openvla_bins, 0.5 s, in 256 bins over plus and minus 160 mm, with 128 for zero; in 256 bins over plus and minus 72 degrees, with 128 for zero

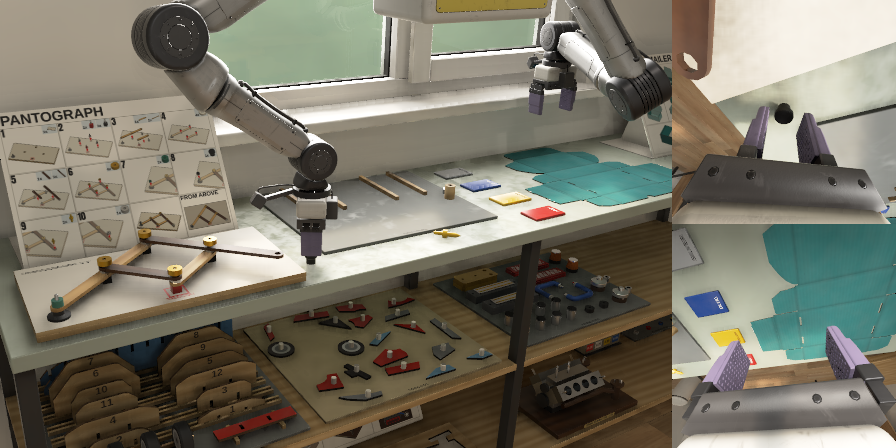R 540 -294 1833, -2 93 38, 87 -17 47, 94. L -46 39 1385, -2 92 38, 0 -38 92, 37. Base. Camera 600, 2 -93 -38

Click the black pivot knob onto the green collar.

128 128 128 128 128 128 255 128 141 133 128 128 128 0 128 128 128
